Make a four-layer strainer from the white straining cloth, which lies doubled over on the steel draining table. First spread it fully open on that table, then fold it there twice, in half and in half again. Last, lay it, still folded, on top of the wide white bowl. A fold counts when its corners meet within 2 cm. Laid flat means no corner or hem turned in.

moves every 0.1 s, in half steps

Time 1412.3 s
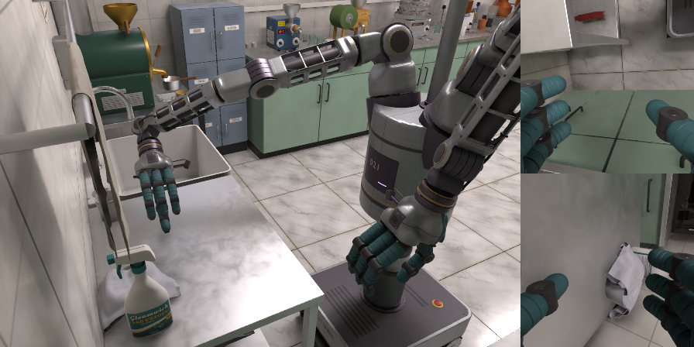C531 R425683488529553420518415450109t500430732i537567735m500567735r463567735e503595569 L579680423469595497590531530109t500570732i537432735m500432735r463433735e643491422

L492506509500506518500e565546450
L491510511499506523500e571556445
L490514515497508524500e575568441
L488514516497508524500e580576442
L486516517498510530500e588590438
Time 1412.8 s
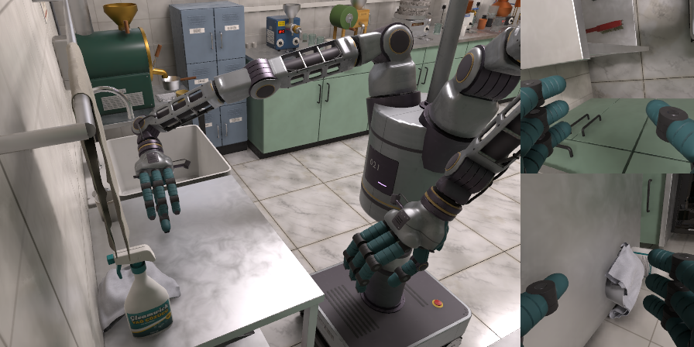C531 R425683488529553420518415450109t500430732i537567735m500567735r463567735e503596569 L576683425453588498585546524109t500570732i537432735m500432735r463433735e658503411

L483522520497512534500e596610435
L480524523497512540500e610632437
L479526524497512540500e621652446
L481526525497512540500
L480526523496512541500
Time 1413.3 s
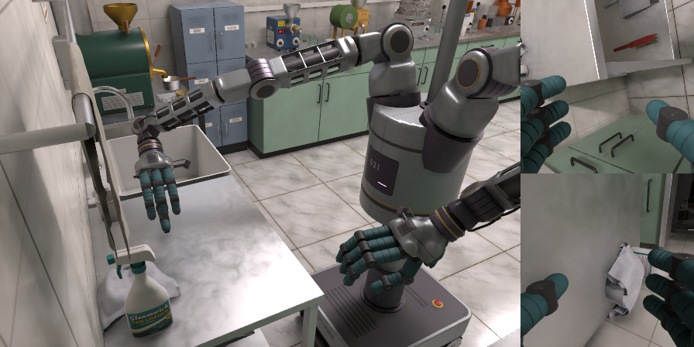C531 R425683488529553420518415450109t500430732i537567735m500567735r463567735e503596569 L570690431428570502569571513109t500570732i537432735m500432735r463433735e683533397

L479524521496512541500e628674492
L479526521494510540500e610670505
L478524523496510539500e598666519
L480526520497510537500e578652526
L481526518495510536500e540630518
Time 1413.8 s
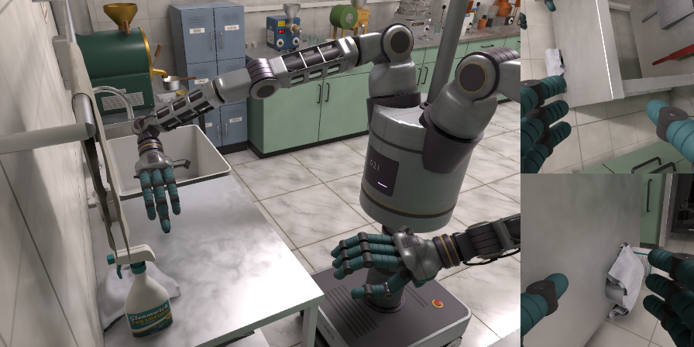C531 R425683488529553420518415450109t500430732i537567735m500567735r463567735e503595568 L563697436410543509544590503109t500570732i537432735m500432735r463433735e709573399

L480526520495510536500e503614508
L478526523495512536500
L478532523497512534500
L481522518497508524500
L492510512499504510500
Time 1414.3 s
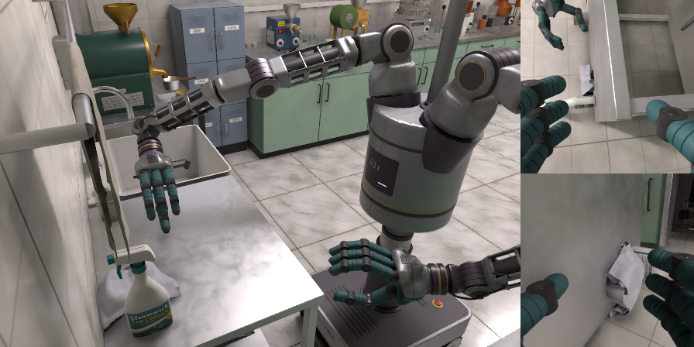C531 R424683487529553420518415450109t500430732i537567735m500567735r463567735e503595568 L558703441403516517516599497109t500570732i537432735m500432735r463433735e705598399

hold
hold
hold
hold
hold
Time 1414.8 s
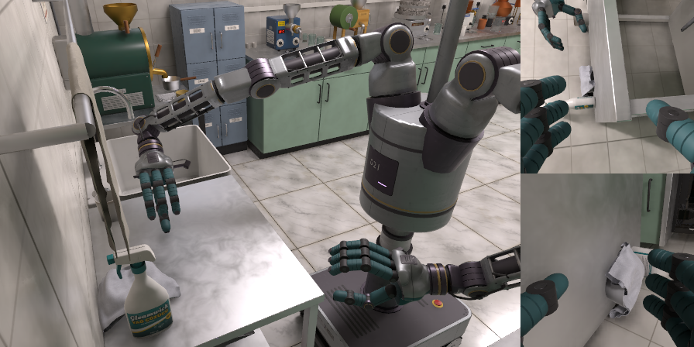C531 R425683488529553420518415450109t500430732i537567735m500567735r463567735e503595569 L558703441403517517517599497109t500570732i537432735m500432735r463433735e704598399

L500494503
hold
hold
Rt500501500m500499500
R506494502500504500500t500505500i500495500m500495500r500495500
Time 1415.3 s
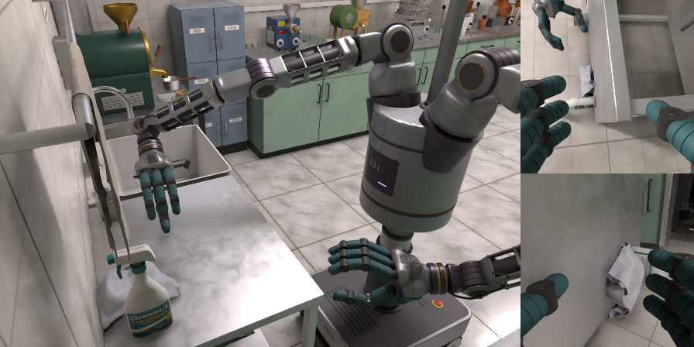C531 R425683488529553420518415450109t500430732i537567735m500567735r463567735e503595569 L558702441403517517517598497109t500570732i537432735m500432735r463433735e705598399

R516492500500510500500
R528488498502512501500t500505500m500495500
R528486498502512501500t500505500i500495500m500495500r500495500
R525486498503510500500t500505500i500495500m500495500r500495500
R524490500506512500500t500501500i500499500m500499500r500499500
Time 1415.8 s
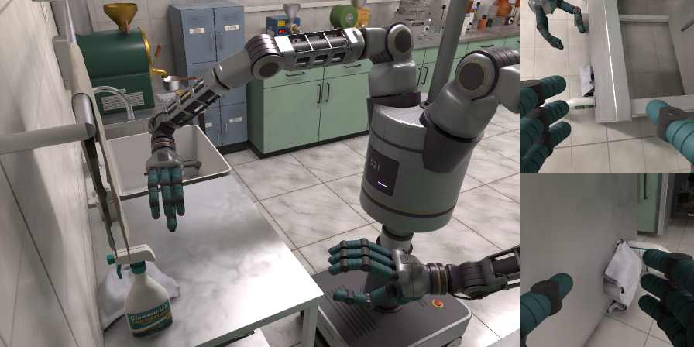C531 R430681487518552416512414450094t500437732i537559735m500559735r463560735e505573555 L558702441403517517517599497109t500570732i537432735m500432735r463433735e704598399

R532488496506516500500t500504500i500498500m500498500r500498500
R541484493504522498500t500502500
R547482488504526498500
R550480482504530498500e543416445
R551482478504532498500e548420444
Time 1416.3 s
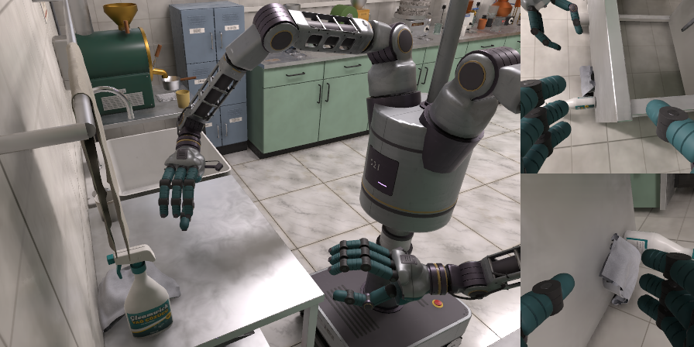C531 R440678483496553415498415447091t500439732i537559735m500558735r463559735e513550542 L558702441403517517517599497109t500570732i537432735m500432735r463433735e704598399

R548484475504534498500e550428448
R545486473504534498500
R540488469504532498500
R536490465504532498500
R533494462501534498500
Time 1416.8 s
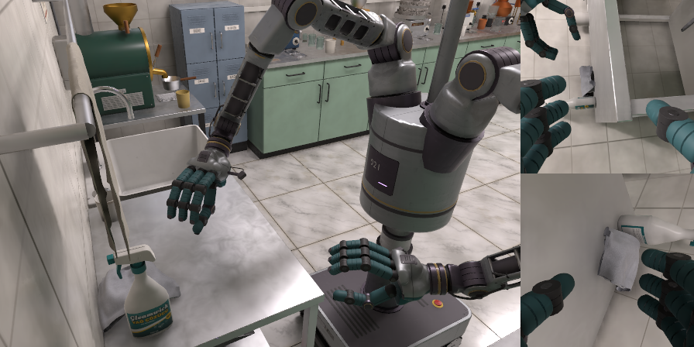C531 R449676475469555422480416449091t500439732i537558735m500558735r463559735e527532530 L558702441403517517517599497109t500570732i537432735m500432735r463433735e704598399

R530496457500536497500e558474445
R528498450497536497500e561486439
R524496442496536499500e565496434
R524498436496538499500e569504433
R522498432494538500500e579506428
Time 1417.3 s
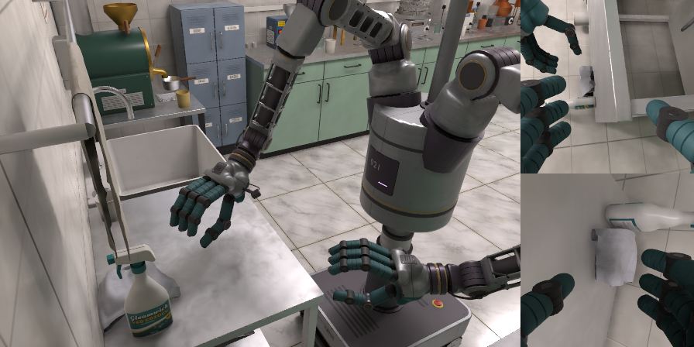C531 R455676461446553435462415462091t500439732i537558735m500558735r463559735e543527515 L558702441403517517517599497109t500570732i537432735m500432735r463433735e704598399

R520498428494538500500e588514423
R519498426494538500500e598520421
R516496424494540500500e605528422
R515496425494540500500e612536423
R510496427494538500500e618546425
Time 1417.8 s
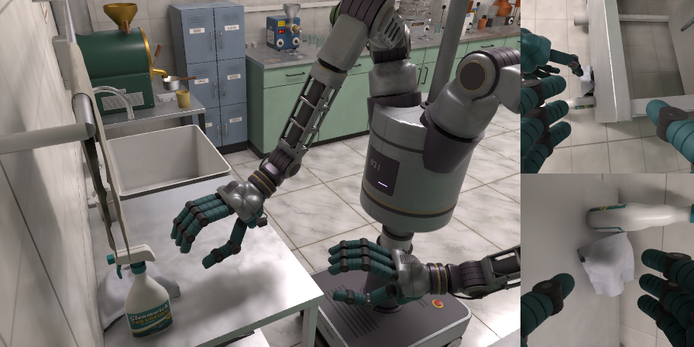C531 R458677443428551454451415483091t500439732i537558735m500558735r463559735e566531497 L558702441403517517517599497109t500570732i537432735m500432735r463433735e704598399

R508496433494536500500
R503496442494534500500
R499496449493532502500
R494498461495528503500
R491500468495524503500
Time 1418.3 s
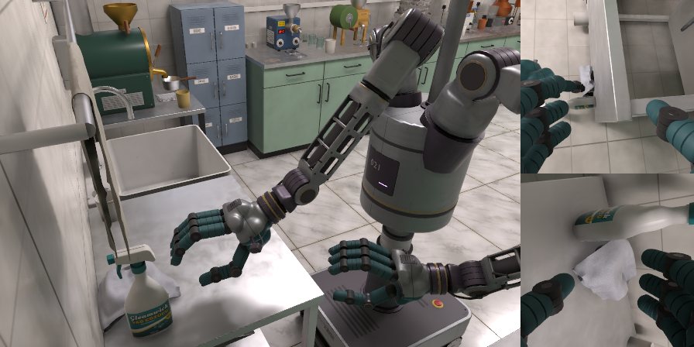C531 R457678431418551474447415502091t500439732i537558735m500558735r463559735e592546483 L558702441403517517517599497109t500570732i537432735m500432735r463433735e705598399

R486506477489522504500
R483512480486520504500
R480520483488516505500
R479522482490514505500
R478524483492512503500
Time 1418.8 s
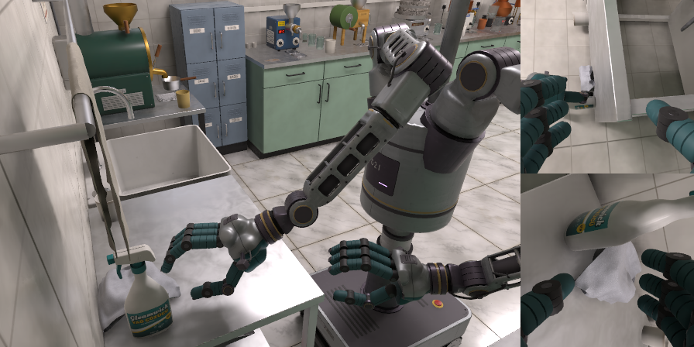C531 R452683426414548484450416519091t500439732i537558735m500558735r463559735e599563479 L558702441403517517517598497109t500570732i537432735m500432735r463433735e705598399

R476520487493508502500
R474514491
R474508493
R471504496
R470504501497498500500
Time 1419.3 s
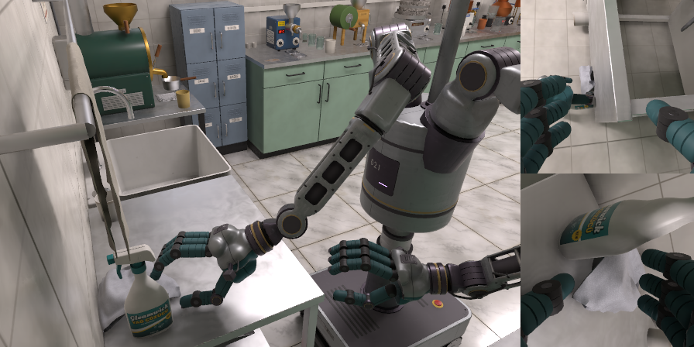C531 R445688424413547486451416522091t500439732i537558735m500558735r463559735e589568480 L558702441403517517517598497109t500570732i537432735m500432735r463433735e705598399

R468504507e475526505
R475502507e483522504
R488498505
hold
hold
